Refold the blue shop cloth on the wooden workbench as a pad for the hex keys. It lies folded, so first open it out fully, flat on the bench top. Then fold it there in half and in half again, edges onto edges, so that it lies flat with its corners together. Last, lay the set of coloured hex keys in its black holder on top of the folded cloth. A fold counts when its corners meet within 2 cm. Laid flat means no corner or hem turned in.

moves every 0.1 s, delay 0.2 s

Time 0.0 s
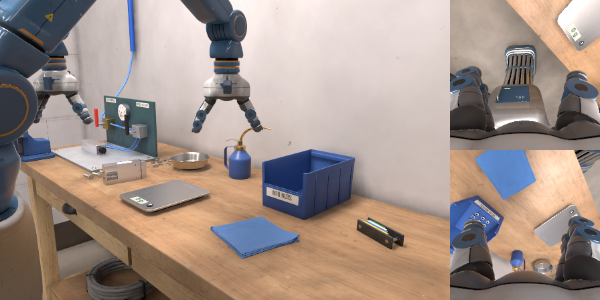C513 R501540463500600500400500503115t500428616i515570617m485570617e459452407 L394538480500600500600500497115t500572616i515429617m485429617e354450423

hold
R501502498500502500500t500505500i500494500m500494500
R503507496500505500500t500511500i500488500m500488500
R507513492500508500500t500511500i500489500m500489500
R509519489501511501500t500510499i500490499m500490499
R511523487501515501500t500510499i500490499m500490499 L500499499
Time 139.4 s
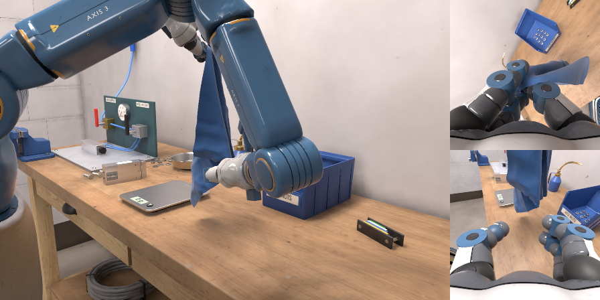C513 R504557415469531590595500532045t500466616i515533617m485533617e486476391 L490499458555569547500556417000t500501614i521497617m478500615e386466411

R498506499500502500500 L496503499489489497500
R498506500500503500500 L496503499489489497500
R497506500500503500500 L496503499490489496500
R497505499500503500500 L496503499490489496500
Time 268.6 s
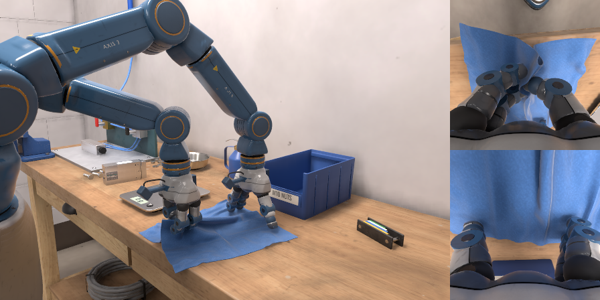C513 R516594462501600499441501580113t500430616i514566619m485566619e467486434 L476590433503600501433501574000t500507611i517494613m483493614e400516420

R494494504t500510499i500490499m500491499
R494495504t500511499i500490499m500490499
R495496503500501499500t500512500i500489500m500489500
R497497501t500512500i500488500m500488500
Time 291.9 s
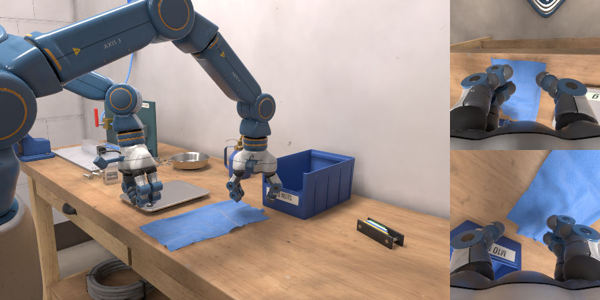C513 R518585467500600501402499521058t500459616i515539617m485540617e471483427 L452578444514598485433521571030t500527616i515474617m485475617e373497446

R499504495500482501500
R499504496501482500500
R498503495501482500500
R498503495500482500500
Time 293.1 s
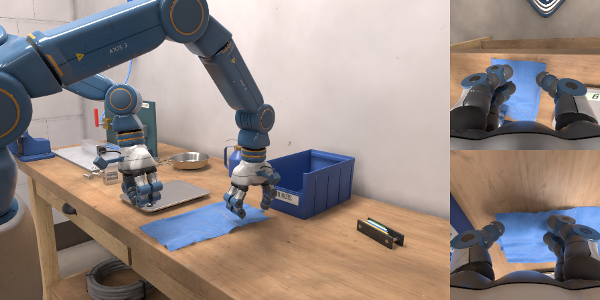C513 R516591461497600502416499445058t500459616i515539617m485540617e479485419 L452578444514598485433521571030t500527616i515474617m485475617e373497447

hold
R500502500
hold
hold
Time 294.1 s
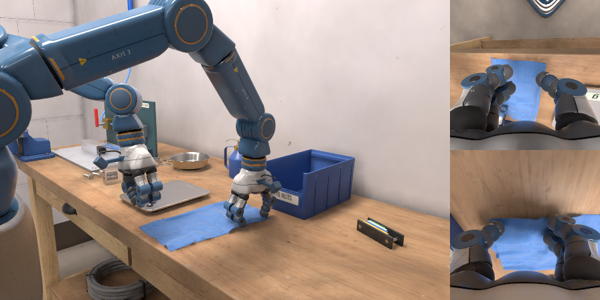C513 R516595461497600502417498444058t500459616i515539617m485540617e480488419 L452578444514598485433521571030t500527616i515474617m485475617e373497447

R499503500
R499503500500500500500
hold
hold
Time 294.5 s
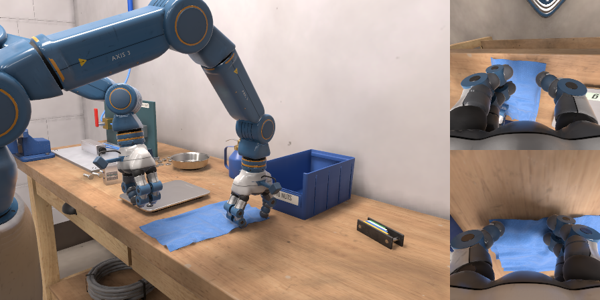C513 R516596461497600502417499444058t500460616i515539617m485540617e480488419 L452578444514598485433521571030t500527616i515474617m485475617e373497447

R499502499
R497503498t500507499i500495500m500495500
R496503497t500514496i500489498m500489498
R495503497t500520494i500485497m500485497
R496503497t500517494i500486496m500485496
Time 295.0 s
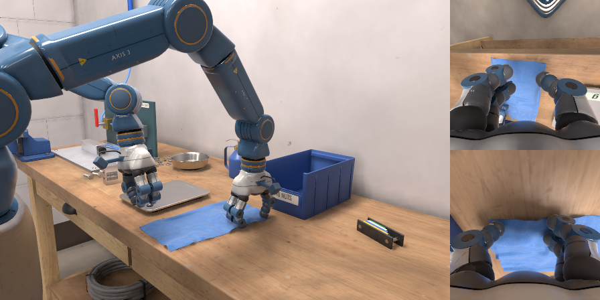C513 R516596461498600502417499444054t500462615i515537617m485538617e480487419 L452578444514598485433521571030t500527616i515474617m485475617e373497447

R497502497t500513496i500488497m500488497
R498501498i500491498m500491498
Rt500504501i500494500
Rt500499503i500498501m500498501
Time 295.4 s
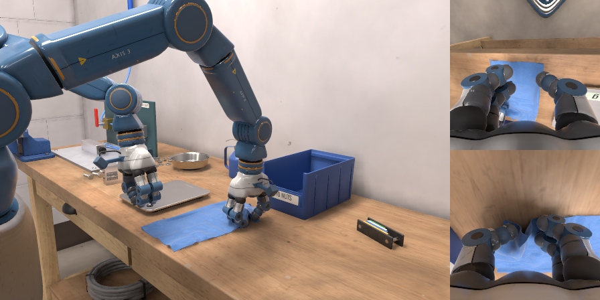C513 R514597460497600502417499444019t500481610i515522613m485523614e480487419 L452578444514598485433521571030t500527616i515474617m485475617e373497447

Rt500497504i500501502m500501502
Rt500496503i500502502m500502502
Rt500496503i500503502m500502502
Rm500502502
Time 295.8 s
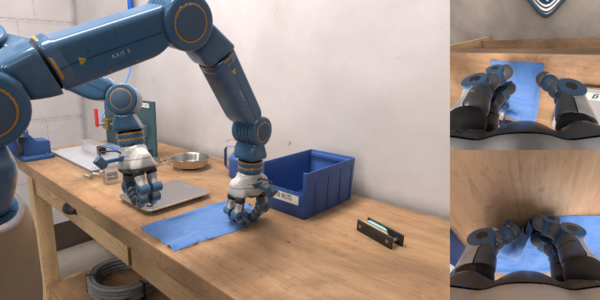C513 R514597460497600502417499444016t500482612i515520614m485520614e480487419 L452578444514598485433521571030t500527616i515474617m485475617e373497447

R500501499t500496503i500503502m500502502
hold
Rm500502501
Ri500501501
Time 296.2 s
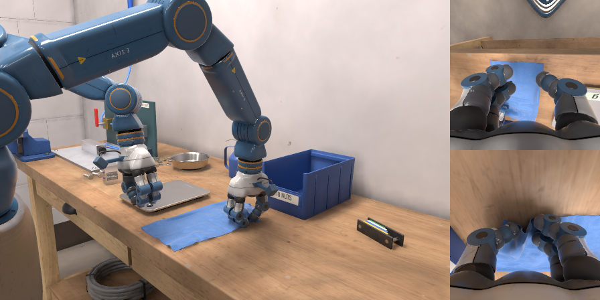C513 R514597460497600502417499444020t500480614i515522616m485522616e480486419 L452578444514598485433521571030t500527616i515474617m485475617e373497447

hold
R499503499
Rt500499502i500499501m500499501
R498503499t500499501i500499500
Rt500505498i500495498m500495498
R498504498t500511494i500490495m500490495
Rt500512493i500490495m500490495
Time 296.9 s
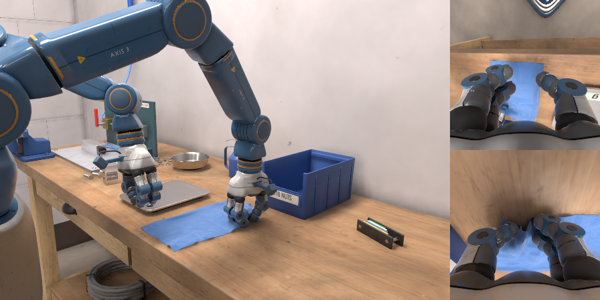C513 R514596460497600502417499444018t500480614i515520616m485521617e480486419 L452578444514598485433521571030t500527616i515474617m485475617e373497447

Rt500508496
R499500499
R499500499i500497500
R499501500t500502500m500498500
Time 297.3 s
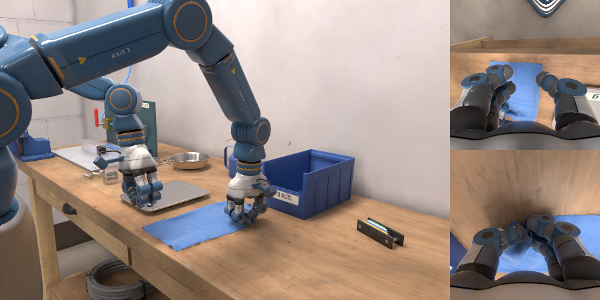C513 R513597459497600502417498444000t500491609i515511612m485512612e480486419 L452578444514598485433521571030t500527616i515474617m485475617e373497447

Ri500498500m500498500
Rm500498500
R500501500t500502499i500498499m500497499
hold
Rt500502499
R500502500i500498499
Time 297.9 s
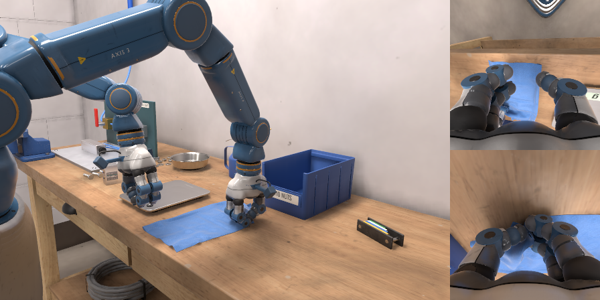C513 R513598459497600502417499444000t500492609i516509612m485510612e480486419 L452578444514598485433521571030t500527616i515474617m485475617e373497447

hold
hold
hold
R500502499
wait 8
R499494502
R498488505e501494494
R496484508i500497499e501493493
R495482510t500503499e499492495
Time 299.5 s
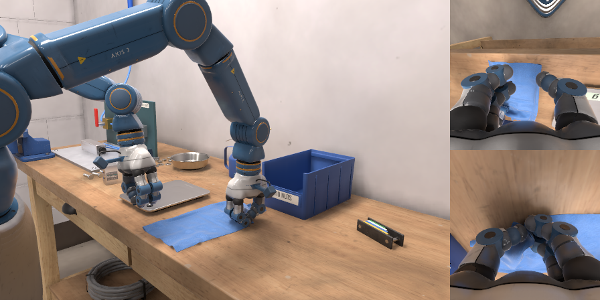C513 R513596460497600502417499444000t500492609i516509612m485510612e480485418 L452578444514598485433521571030t500527616i515474617m485475617e373497447

R494484511
R495488509m500497499
R497494506
R499498502i499497499
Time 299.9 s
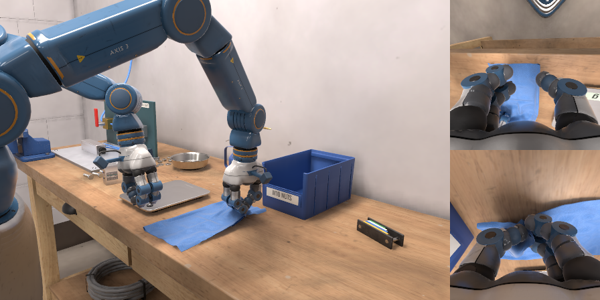C513 R511589464497600502417499444000t500493610i516509613m485510613e479482417 L452578444514598485433521571030t500527616i515474617m485475617e373497446

Rt500503498m500496498
Ri499496498
Rt500504498
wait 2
Ri499496498
Rm501496498
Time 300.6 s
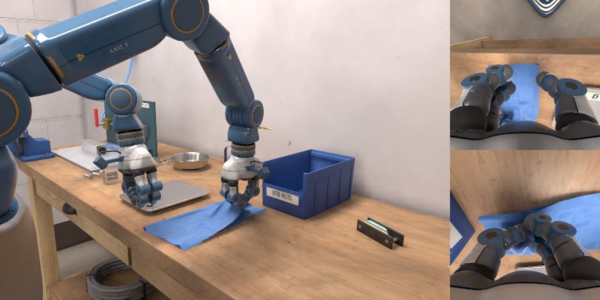C513 R510588465497600502417499444000t500493610i517508613m484509613e478482417 L452578444514598485433521571030t500527616i515474617m485475617e373497446

hold
hold
Rt500504497i499496498
hold
hold
Rm501496498
hold
hold
Ri498496498
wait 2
Rt500505497
R499502500500497499500
R498507502499491498500
R498511503499489498500m501495497
R499512502499492498500i498496497
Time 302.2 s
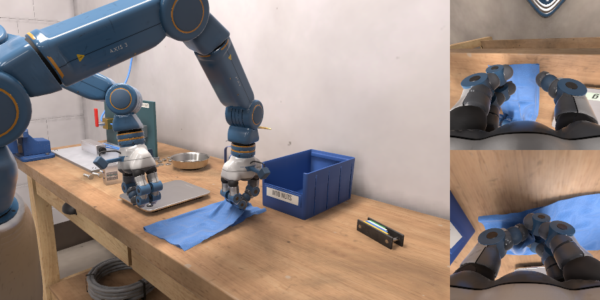C513 R510589465498600502419499441000t500493611i517507613m484508614e478483418 L452578444514598485433521571030t500527616i515474617m485475617e373497446

R499512500500496499500
R500511499
R500508498
hold
